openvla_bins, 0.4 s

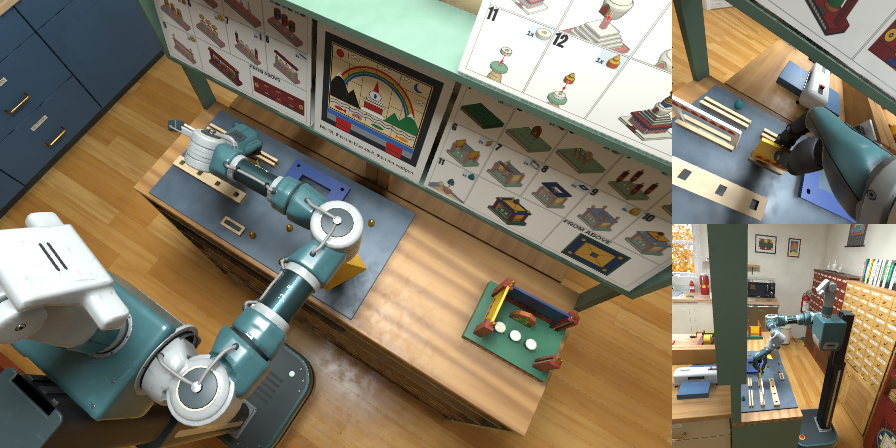R -240 -179 1077, -10 31 95, 54 -79 31, 1, tips 15 37 124, 24 52 126, 6 53 125, -9 40 59, -21 39 54. Base. Camera 1027, -5 -39 -92

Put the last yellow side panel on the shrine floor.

158 137 98 128 131 136 0 128 128 128 128 128 128 128 128 128 127 129 127 128 129 127 128 128 128
